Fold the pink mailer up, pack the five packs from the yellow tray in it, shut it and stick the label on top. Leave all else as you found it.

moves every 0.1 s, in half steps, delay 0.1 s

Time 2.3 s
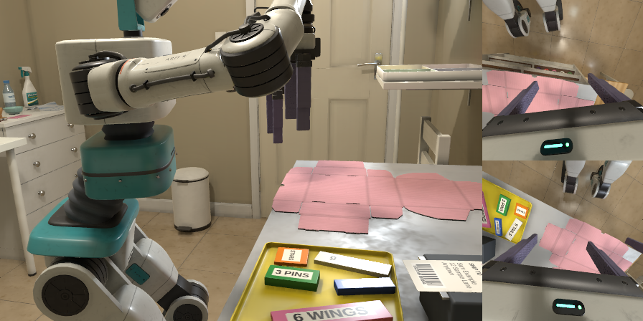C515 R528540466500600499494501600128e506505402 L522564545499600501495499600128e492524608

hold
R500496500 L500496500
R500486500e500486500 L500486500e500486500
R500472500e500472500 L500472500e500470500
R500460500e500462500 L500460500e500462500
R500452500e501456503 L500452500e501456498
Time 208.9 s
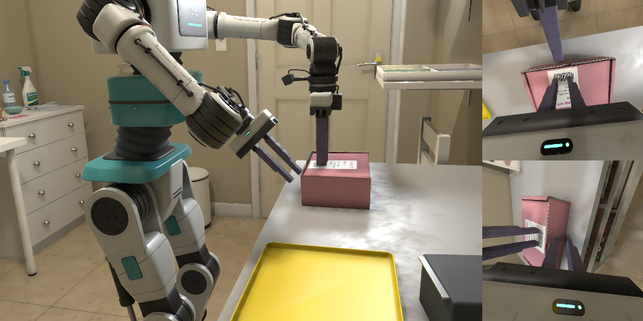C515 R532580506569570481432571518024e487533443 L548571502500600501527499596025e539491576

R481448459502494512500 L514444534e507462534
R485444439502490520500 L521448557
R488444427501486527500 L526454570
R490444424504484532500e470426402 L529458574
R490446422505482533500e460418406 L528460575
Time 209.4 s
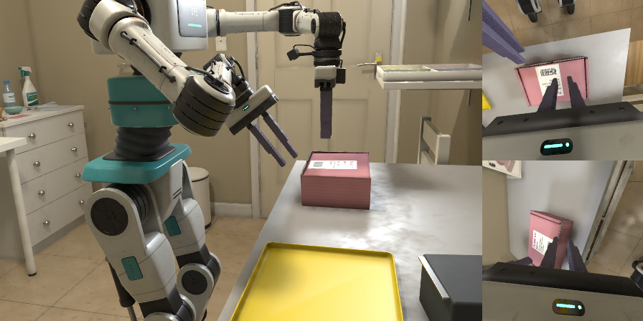C515 R528566491557581488420558512024e484524428 L554556516500600501526499596025e541482587

R491446424504482532500 L529460574
R492452433502484529500 L526466566
R493460445502488525500 L521472553
R495472461504492517500 L515480537
R498482475502496512500 L509488524
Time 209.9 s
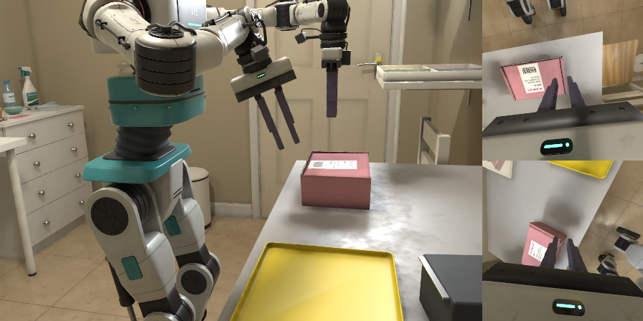C515 R525552473535594498406535501024e473505407 L560547533499600501526499596025e539478604

R498492488 L504496511
hold
hold
hold
L488510482
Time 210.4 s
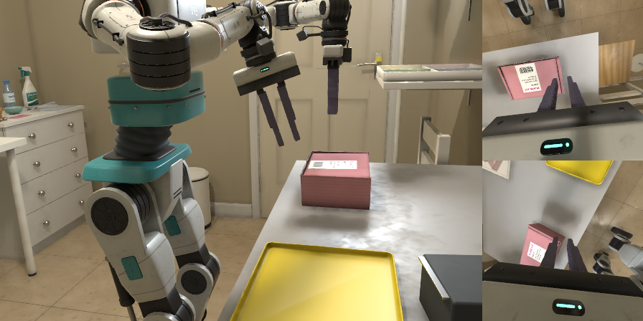C515 R525551471531595499405531500024e472503406 L561546535499600501527499596025e538477606

L478522460
L467536436e510512446
L458546416e511518430
L451552411e508524421
L454554415e502528420
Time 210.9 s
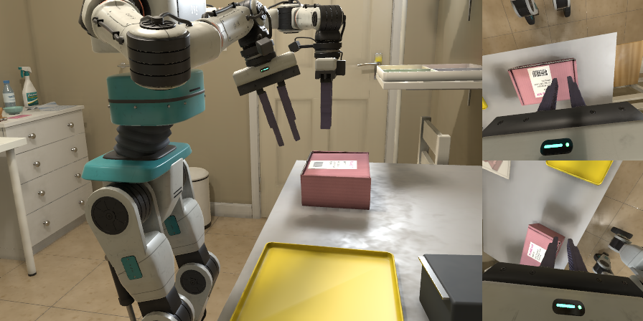C515 R525551471531595499405531500024e472502406 L553555519499600502527499596025e540480595

L462556431e498528434
L474554449
L484544471
L491530485
L495524496
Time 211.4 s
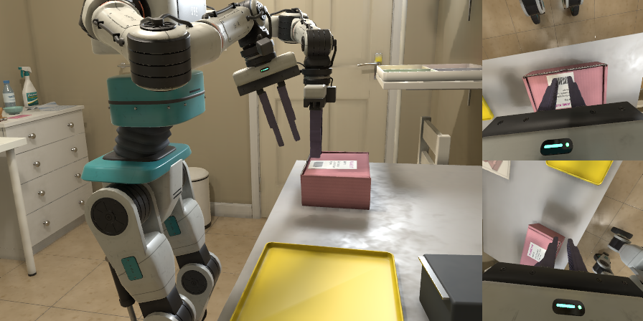C515 R525551471531595499405531500024e472503406 L545568505499600502526498596025e540488579

L496522500
L499518502
L500514500
L500508500
hold
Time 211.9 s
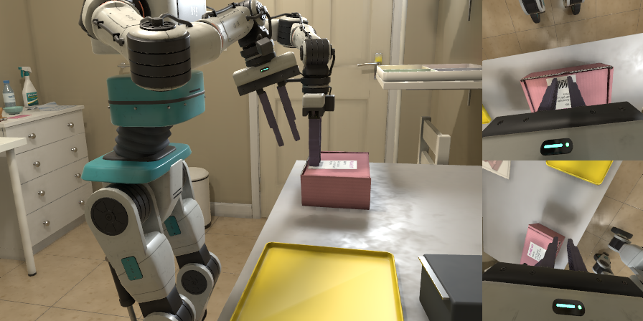C515 R525551471531595499405531500024e472503406 L544573505499600502526499596025e540491578

hold
L500488500
L501468503
L511440524
L524426554
L539426582e504456580
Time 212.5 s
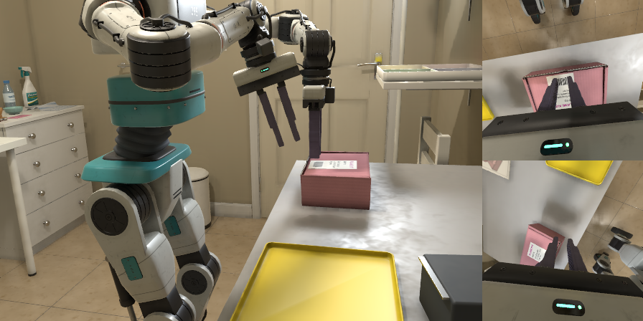C515 R525551471531595499405531500024e472503406 L545566507499600502526499596025e540487581

L547434599e496458594
L545442598
L537452586
L528466562
L516482538
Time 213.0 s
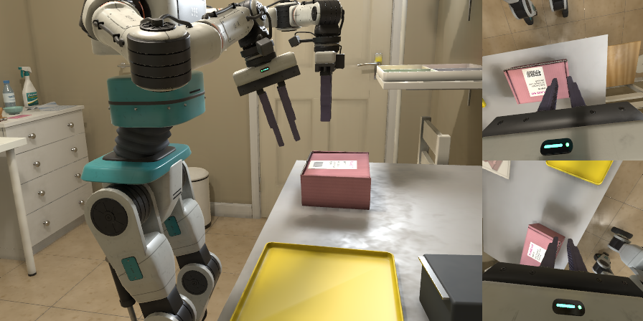C515 R525551471531595499405531500024e472503406 L556548531499600501526499596025e539478604

L508492517
hold
hold
hold
hold
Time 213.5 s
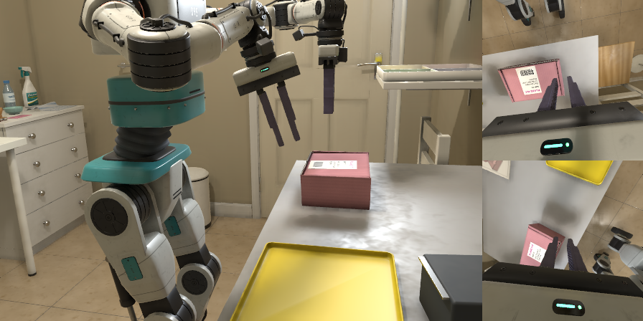C515 R525551471531595499405531500024e472503406 L559546536499600501527499596025e538477608

hold
hold
hold
hold
hold
